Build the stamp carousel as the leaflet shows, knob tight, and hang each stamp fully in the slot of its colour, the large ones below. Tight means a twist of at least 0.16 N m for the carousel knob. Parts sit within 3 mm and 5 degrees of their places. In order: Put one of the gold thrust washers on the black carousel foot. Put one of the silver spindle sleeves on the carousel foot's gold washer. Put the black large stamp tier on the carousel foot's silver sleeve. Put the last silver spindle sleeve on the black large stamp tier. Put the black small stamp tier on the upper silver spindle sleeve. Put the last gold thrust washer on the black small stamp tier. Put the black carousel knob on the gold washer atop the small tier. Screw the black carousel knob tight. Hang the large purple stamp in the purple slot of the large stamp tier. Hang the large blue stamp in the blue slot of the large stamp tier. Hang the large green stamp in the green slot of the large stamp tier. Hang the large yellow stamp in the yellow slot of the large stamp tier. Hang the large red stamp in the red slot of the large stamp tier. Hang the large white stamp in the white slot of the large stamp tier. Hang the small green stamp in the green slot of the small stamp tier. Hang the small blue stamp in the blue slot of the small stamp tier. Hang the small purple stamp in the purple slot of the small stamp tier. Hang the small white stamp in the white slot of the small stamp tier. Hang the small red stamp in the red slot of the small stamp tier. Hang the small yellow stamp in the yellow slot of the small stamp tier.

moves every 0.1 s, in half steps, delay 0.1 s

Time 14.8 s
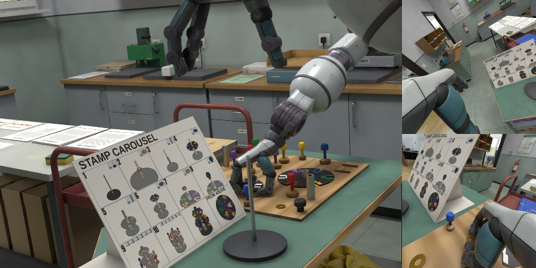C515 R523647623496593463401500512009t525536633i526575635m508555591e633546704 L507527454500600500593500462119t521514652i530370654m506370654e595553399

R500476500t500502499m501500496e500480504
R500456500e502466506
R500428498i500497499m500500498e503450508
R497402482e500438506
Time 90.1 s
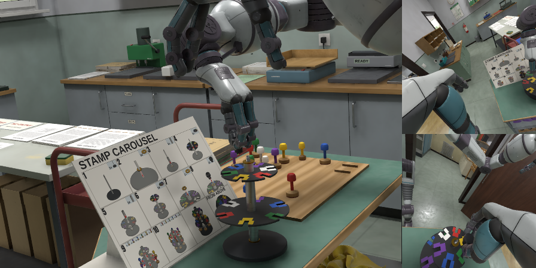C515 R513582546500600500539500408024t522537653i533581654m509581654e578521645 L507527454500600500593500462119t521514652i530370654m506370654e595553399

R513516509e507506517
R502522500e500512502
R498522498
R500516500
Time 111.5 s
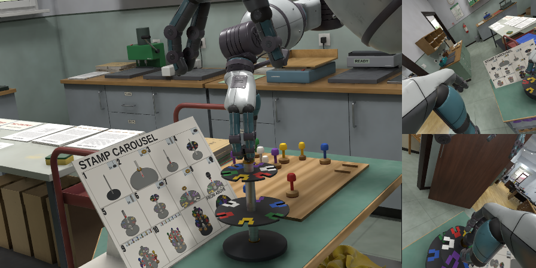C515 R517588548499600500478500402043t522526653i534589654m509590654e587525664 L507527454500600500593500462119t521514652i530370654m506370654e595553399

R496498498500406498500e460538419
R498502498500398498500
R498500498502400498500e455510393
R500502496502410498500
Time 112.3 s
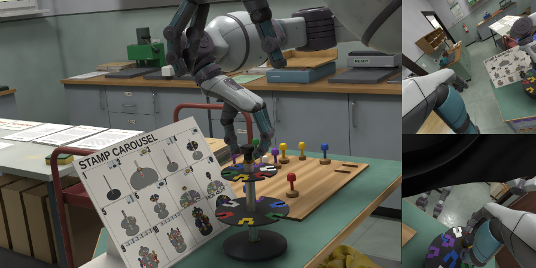C515 R516588548500600499582500443043t522526653i534589654m509590654e574534632 L507527454500600500593499462119t521514652i530370654m506370654e595553399

R500498502502496500500
hold
Rt500502500m500499500
R500500498500498500500t500506500i499496500m500496500
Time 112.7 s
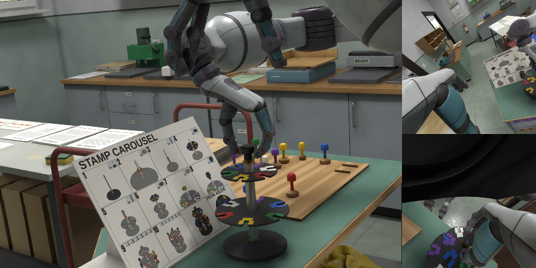C515 R516588548500600500586500449043t522526653i534589654m509590654e573533630 L507527454500600500593500462119t521514652i530370654m506370654e595553399

R500500498500492500500t500509500i499493500m500492500
R500502498500492500500t500511500i500490500m500490500
Rt500501500i500499500m500499500
Rt500504499i500499500m500499499
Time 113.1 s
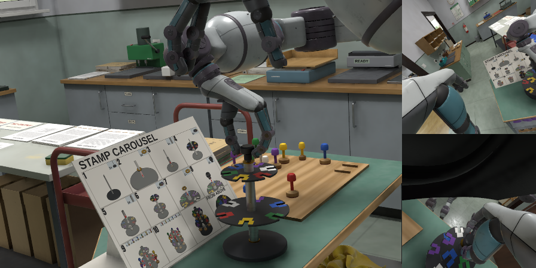C515 R516588548500600500588500453029t522534653i533583655m509583655e573533628 L507527454500600500593500462119t521514652i530370654m506370654e595553399

Rt500508498i499498499m500498499
R500500500500514500500t501511497i499495499m499495498
R502498500500536500500e509500539
R502498500500566500500t501511497i500496499m500495498
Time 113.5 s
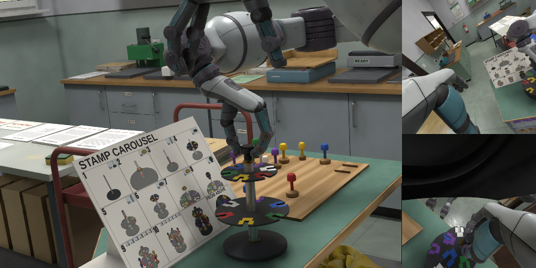C515 R516588548500600500587500450025t522536653i533581654m509581654e573534629 L507527454500600500593500462119t521514652i530370654m506370654e595553399

R502498502500590500500m500496499e533502599
R502498502498604500500
R502498502498610502500e548482614
R502500500496604502500t501510498i499496499
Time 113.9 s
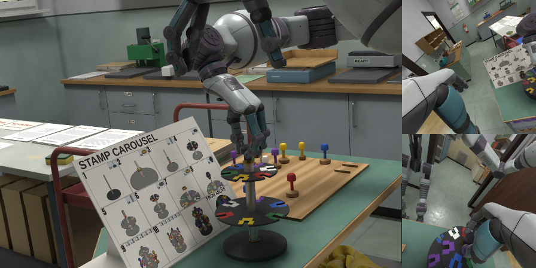C515 R516588548500600502546502411024t521536653i534580654m509581654e578533646 L507527454500600500593500462119t521514652i530370654m506370654e595554399

R502498500496594502500e542450581
R502500500496584502500
R500500500498578502500
R500500500498570502500e520422523
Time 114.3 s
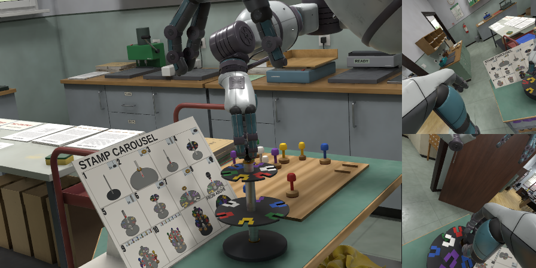C515 R517588548501600501480501402024t521537653i534581654m509581654e586524662 L507527454500600500593500462119t521514652i530370654m506370654e595553399

R500500498498564502500
R500500500498560502500
R500500500500560502500
R500500500500562502500e499468488
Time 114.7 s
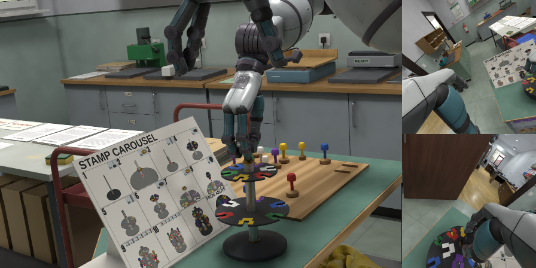C515 R517588548501600500438501421024t521536653i534580654m509581654e589509664 L507527454500600500593500462119t521514652i530370654m506370654e595553399

R500500498500568502500
R500502498500578500500e482514475
R498500498500586500500
R498502498502596500500
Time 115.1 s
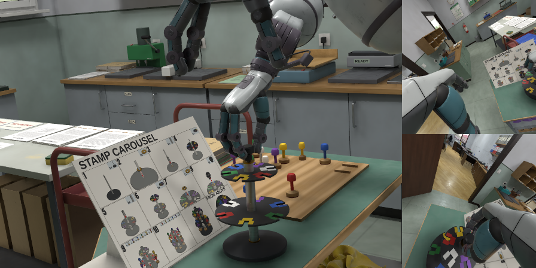C515 R517588548501600500409500459024t521537653i534581654m509581654e588505661 L507527454500600500593500462119t521514652i530370654m506370654e595553399

R498500498504604502500e458494415
R498500498504600502500e458490407
R498500500504586500500
R498500500502570498500
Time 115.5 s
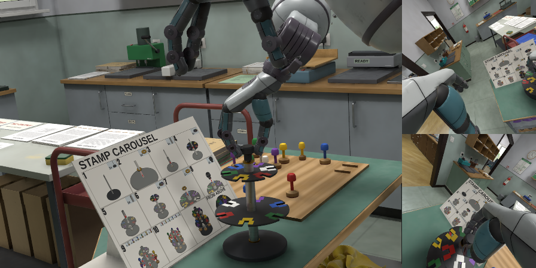C515 R517588547500600499403500526024t521536653i534580654m509581654e581506647 L507527454500600500593500462119t521514652i530370654m506370654e595553399

R498502500502556498500e478504440
R500500502504538500500t503510498
R500500500504520500500
hold
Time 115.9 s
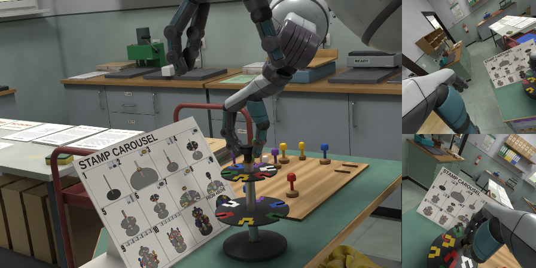C515 R517588547499600499422500562024t521536653i533580654m509580654e576507636 L507527454500600500593500462119t521514652i530370654m506370654e595553399

hold
R498500502500504498500t502508498i499497499m500497499
R498500502500508498500t501503500i500499500m500499500
Rt499500500i500501500m500501500
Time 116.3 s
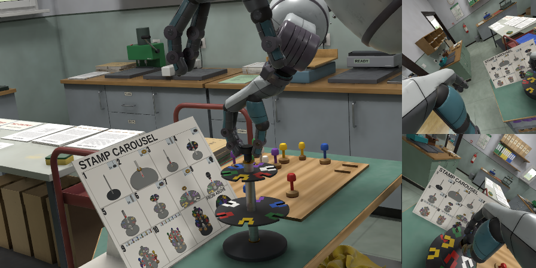C515 R517588547500600500424500565024t521536653i533580654m509580654e576507635 L507527454500600500593500462119t521514652i530370654m506370654e595553399

Rt500499500
Ri500501500m500501500
R500502500500498500500t500499500i500502500m500502500
R502502500500480500500t500498500i500503500m500504500
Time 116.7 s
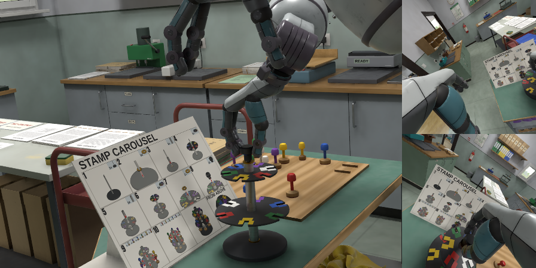C515 R517588547500600500426500567027t521534653i534581654m509582654e576508634 L507527454500600500593500462119t521514652i530370654m506370654e595553399

R502502500500456500500t500493499i500507500m500507500e515490541
R500500502500426500500t501492499m500506500
R500498504500404500500t501494500e536494589
R502500504498394500500i500502500e543500599
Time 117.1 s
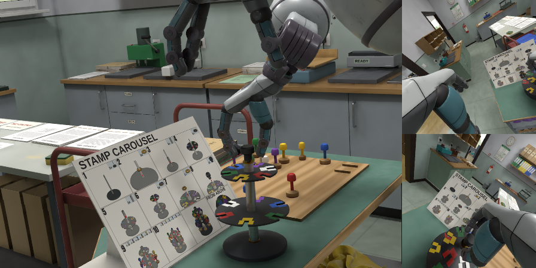C515 R517588547500600501406500535040t521527653i534588654m509588654e578506641 L507527454500600500593500462119t521514652i530370654m506370654e595553399

R502498504498392500500
R500498502496400500500e540512581
R498500502496410500500
R498498500496420500500
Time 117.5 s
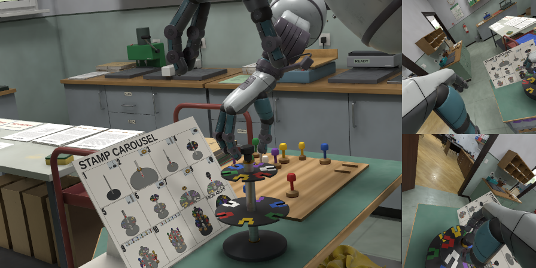C515 R517588548500600502406501465043t521526653i534589654m509589654e586507658 L507527454500600500593500462119t521514652i530370654m506370654e595554399

R500498500496428500500e516518531
R498498502496434500500
R498500500496436498500
R498500500498436498500
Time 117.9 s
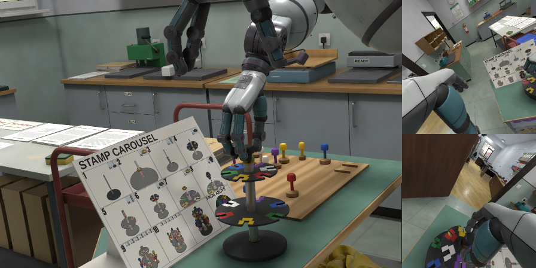C515 R517588548499600501435500424043t521526653i534589654m509589654e589510664 L507527454500600500593500462119t521514652i530370654m506370654e595553399

R498500500498436498500
R498500500498434498500e487570487
R500500500498428498500
R500500498500420498500
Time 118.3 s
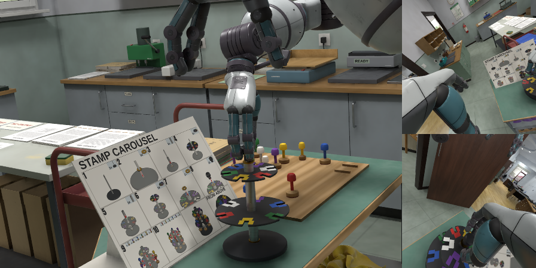C515 R517588548499600500475500403043t521526653i534589654m509589654e588522664 L507527454500600500593500462119t521514652i530370654m506370654e595553399

R500502498500410498500e463552433
R498500496500404498500
R498498496500398498500e453518396
R500500496502404498500
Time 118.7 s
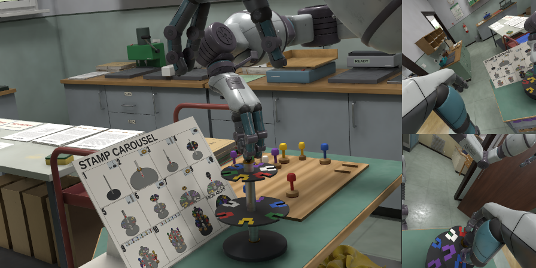C515 R517588548499600499537500407043t521526653i534589654m509589654e581533653 L507527454500600499593500462119t521514652i530370654m506370654e595553399

R500498496502426498500
R500500498502450498500
R500500500502462498500e483490451
R500500500502468500500
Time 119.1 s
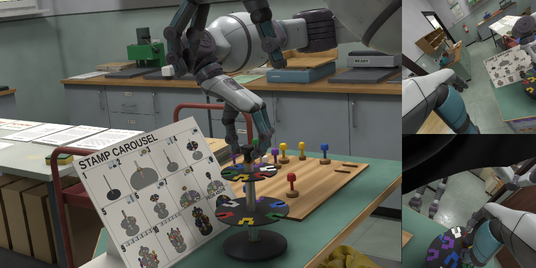C515 R516588548500600499576499435043t521526653i534589654m509589654e575535636 L507527454500600500593500462119t521514652i530370654m506370654e595553399

hold
R500500498502494500500
hold
hold
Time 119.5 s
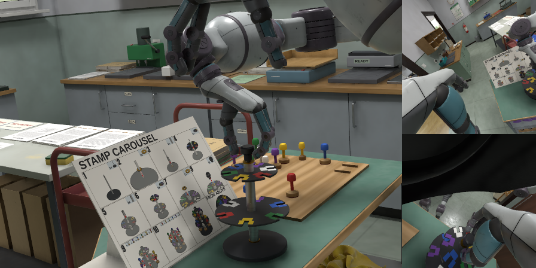C515 R516588548500600499583500444043t521526653i534589654m509589654e574534632 L507527454500600500593500462119t521514652i530370654m506370654e595553399

R500500500500496500500t500504500i500498500m500498500
R500500500500492500500t500507500i500495500m500495500
Rt500510500i500492500m500492500
Rt500510500i500490500m500490500
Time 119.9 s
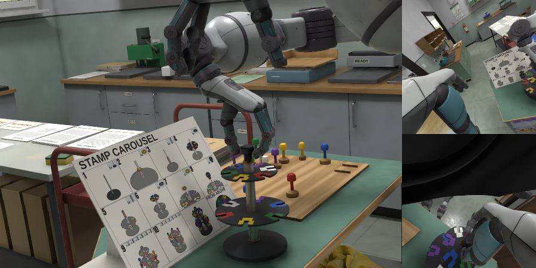C515 R517588548500600499585500447035t522530653i534586654m509586654e573534631 L507527454500600500593500462119t521514652i530370654m506370654e595553399

Rt500502499i500501500m501500500
R502498500500502500500t500504499i500501500m500501500
R502500500500520500500t501508497i499499499m500499498
R500500500500544500500t501510498e515502549
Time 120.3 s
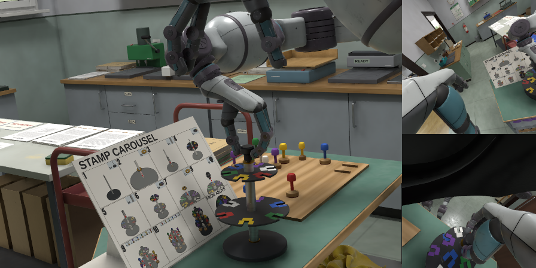C515 R517588548500600500584500446029t521534653i534583654m509583654e573534630 L507527454500600500593500462119t521514652i530370654m506370654e595553399

R502500502500574500500t501511498i499495499m500496499
R504498502500594500500e539498605
R504498502498604500500
R502498500498604502500t502510497i500496499m500496499e549474606
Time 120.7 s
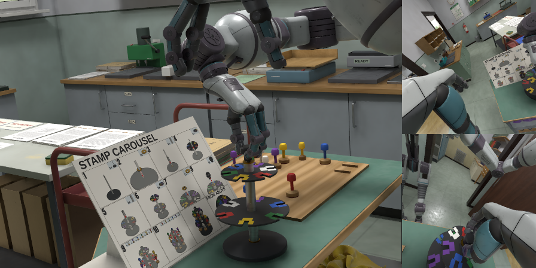C515 R516588548500600502544501410024t520536653i533581654m509581653e578534644 L507527454500600500593500462119t521514652i530370654m506370654e595554399

R502500500496598502500t502510498i500495499m500495499
R502500498496590502500e539444571
R502500498496580502500t502510498
R502500498498572502500
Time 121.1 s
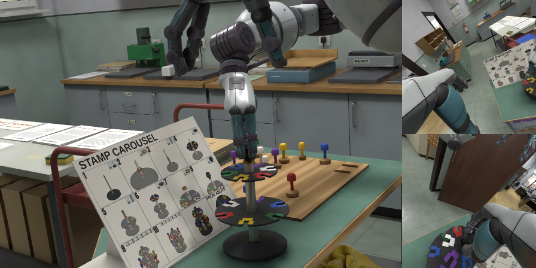C515 R517588548501600501479501402024t520536653i534581654m509581654e586526661 L507527454500600500593500462119t521514652i530370654m506370654e595554399

R502500500498566502500e517420515
R502500498498562502500
R502500498498562502500
R500500498500562502500
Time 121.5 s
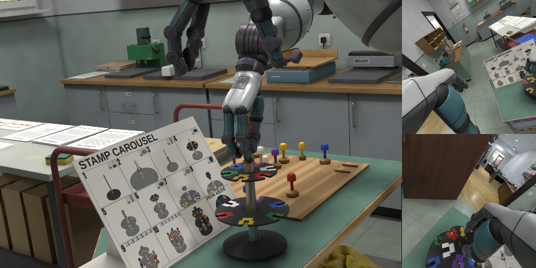C515 R517588548501600500438501422024t520537653i534581654m509581654e589511664 L507527454500600500593500462119t521514652i530370654m506370654e595553399

R500502498500564502500e495482486
R500500498500570502500
R500500498500580500500e478518468
R498502498502590500500t503510497
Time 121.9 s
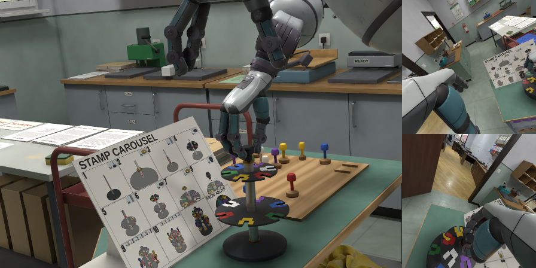C515 R517588548501600499409500459024t521537653i534581654m509581654e588505662 L507527454500600500593500462119t521514652i530370654m506370654e595553399

R498502498502598502500
R498500498504604502500e458494413
R498500498504596500500
R498500498504574500500e469496424
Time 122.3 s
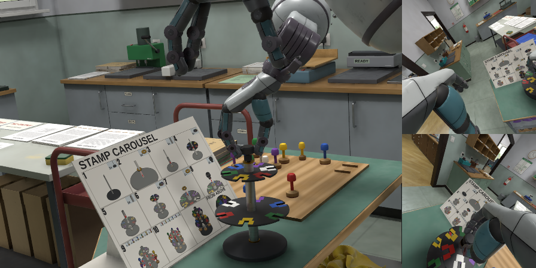C515 R517588548500600498404501526024t522536653i534581654m509580654e582507650 L507527454500600499593500462119t521514652i530370654m506370654e595553399

R498500498504556500500
R498500500504548500500
R498500500502538500500
hold
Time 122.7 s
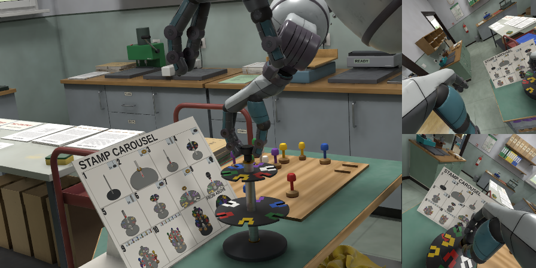C515 R517588547500600499421500562024t521536653i534580654m509580654e577508638 L507527454500600500593500462119t521514652i530370654m506370654e595553399

hold
hold
R498500500502506498500t503508498i499497499m500497499
R498500500502510498500t501503500i500499500m500499500e497496488
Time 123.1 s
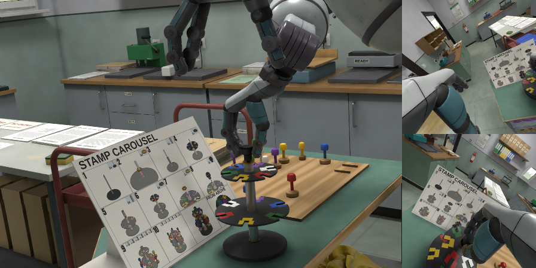C515 R517588547500600500425500566024t521536653i534580654m509580654e576509635 L507527454500600500593500462119t521514652i530370654m506370654e595553399

Rt499500500i500501500m500501500
R498500500500502500500t500499500
Ri500501500m500501500
R500500502500496500500t500499500i500501500m500502500
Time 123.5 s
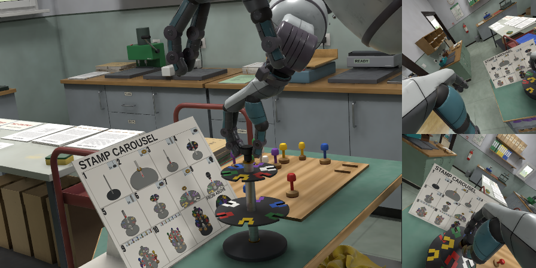C515 R517588547500600500427500569027t520534653i534581654m509581654e575508634 L507527454500600500593500462119t521514652i530370654m506370654e595553399

R500500500500478500500t500498500i500503500m500504500
R500502500500456500500t500493500i500507500m500508500e515490541
R500502502500428500500t501492500
R502500502498404500500t501495500i500505500e536492589
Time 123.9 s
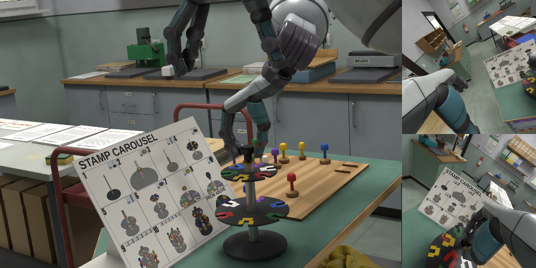C515 R517589547500600501415500552036t520530653i534586654m509587654e577508637 L507527454500600500593500462119t521514652i530370654m506370654e595553399

R502500504498392500500
R502498504498392500500e545506597
R500498504498398500500
R500498502496406500500e534494559
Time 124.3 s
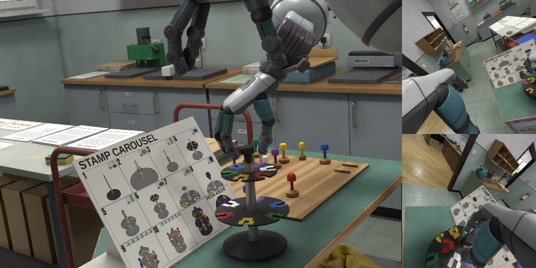C515 R517589548500600502402501482042t521526653i534589654m509589654e584507655 L507527454500600500593500462119t521514652i530370654m506370654e595554399

R500500500496418500500e525490540
R498498500496428500500
R498500502496434500500
R498500502496436498500
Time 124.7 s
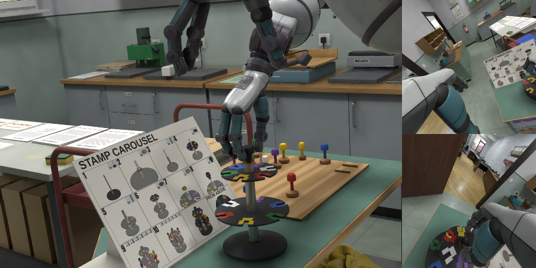C515 R517588548499600501427501432042t521526653i534589654m509589654e589506663 L507527454500600500593500462119t521514652i530370654m506370654e595553399

R498500502498438498500
R498500500498438498500
R500502500498432498500e487574489
R500500500498426498500
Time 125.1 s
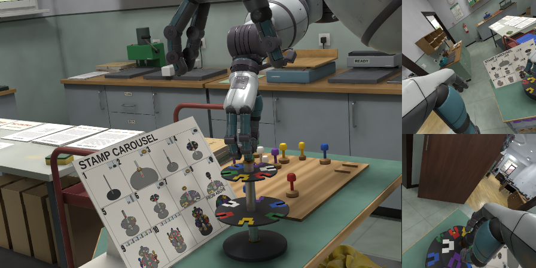C515 R517588548499600501463500407042t521526653i534589654m509589654e588517665 L507527454500600500593500462119t521514652i530370654m506370654e595553399

R498500498500420498500
R500502498500412498500e464558437
R498500498500404498500
R498500498500398498500e453522398
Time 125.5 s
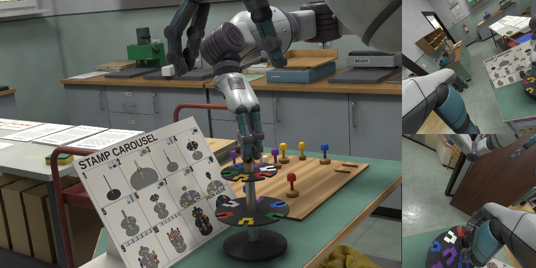C515 R517588548499600500520500402042t521526653i534589654m509589654e584531657 L507527454500600499593500462119t521514652i530370654m506370654e595553399

R500500496502406498500
R500498496502430498500
R500500496502454498500e478488440
R500500500504464500500e483476453
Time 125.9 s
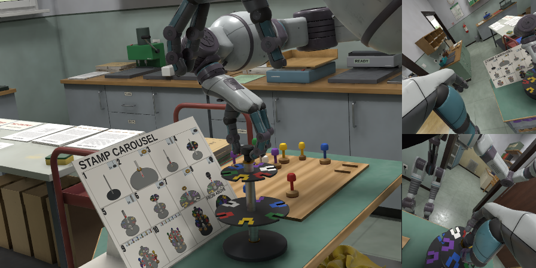C515 R517588548500600498570499429042t521526653i534589654m509589654e576534640 L507527454500600500593500462119t521514652i530370654m506370654e595553399

R500498502504470500500
hold
hold
hold
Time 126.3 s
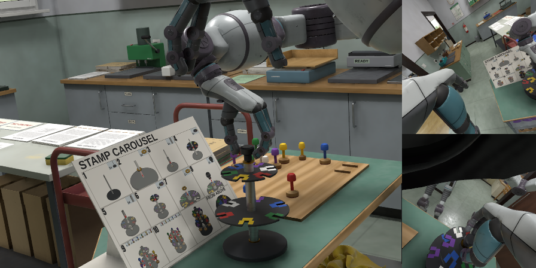C515 R517588548500600500581500441042t521526653i534589654m509589654e574532633 L507527454500600500593500462119t521514652i530370654m506370654e595553399

R500500500500500500500
R500500500500498500500t500503500i500498500m500498500
R500500498500492500500t500507500i500495500m500494500
R500500498500492500500t500510500i500491500m500491500
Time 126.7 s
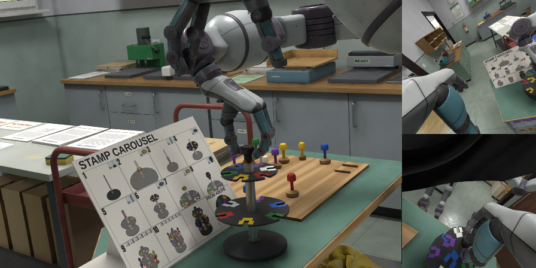C515 R517588548500600500581500442040t521528653i534588654m509588654e574532633 L507527454500600500593500462119t521514652i530370654m506370654e595553399

Rt500510500i500490500m500489500
R500500502500498500500t500501500i499500500m500501500
Rt500503499i499502500m500502500
R500500500500510500500t501508497i499501499m500500498
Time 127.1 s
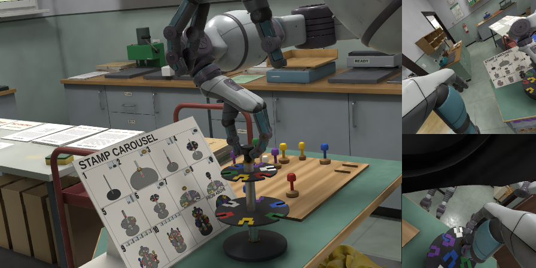C515 R517588548500600500583500445028t521534653i534582654m509582654e573532631 L507527454500600500593500462119t521514652i530370654m506370654e595553399

R500500500500530500500t501509497i500498499e510496533
R502500500500556500500t501510498i500495499m500495499
R502498500500584500500e532494592
R504500500498600500500
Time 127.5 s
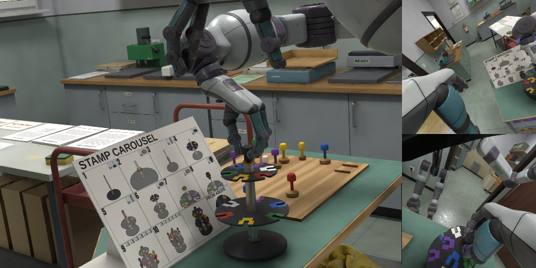C515 R516589548500600501566500424025t521536652i533581654m509581653e575531637 L507527454500600500593500462119t521514652i530370654m506370654e595553399

R504498502498606502500t501510498e546474610
R502500500498602502500t502510498m499496499
R502500500498594502500e541440573
R502500500496584502500
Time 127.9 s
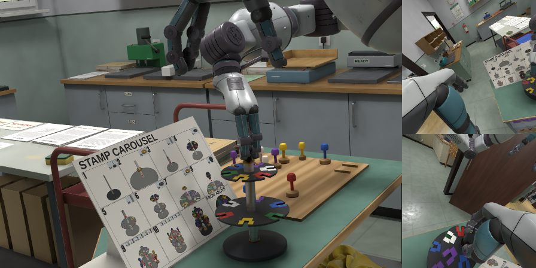C515 R517589548501600502500502400024t521536653i534581654m509581654e583526657 L507527454500600500593500462119t521514652i530370654m506370654e595554399

R502500498496574502500e526414530
R500500498496566502500t502510498i499495500m500495499
R500500498498562502500
R500500498500558502500
